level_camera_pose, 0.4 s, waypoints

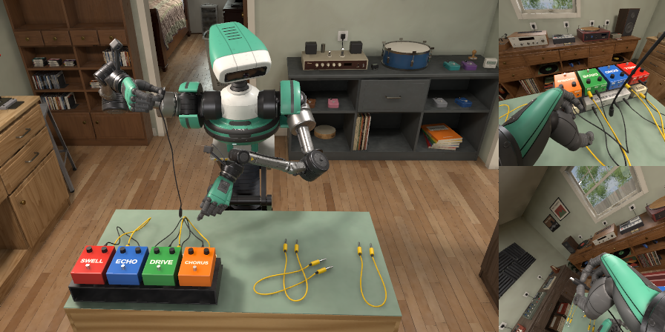R -250 431 1069, 97 26 -4, -5 0 -100, 0, tips 19 35 107, 20 55 108, 7 45 62, -10 43 56, -22 41 51. L -184 835 1068, -58 82 3, 5 0 100, 31, tips 15 -15 124, 15 -79 125, 6 -43 74, -10 -40 66, -22 -39 59. Base. Camera 992, -2 53 85, 100 3 0
R438608517597526496495500400000t500500500i500500500m500500500r500500500l500500500 L454709517442582503505500600031t500500500i500500500m500500500r500500500l500500500 B500500500

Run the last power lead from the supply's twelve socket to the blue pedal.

Rt500506498i500493496m500499501l501500500 L449709517435576506504496600024t500495500i500506500m500499500r500499500l501500500
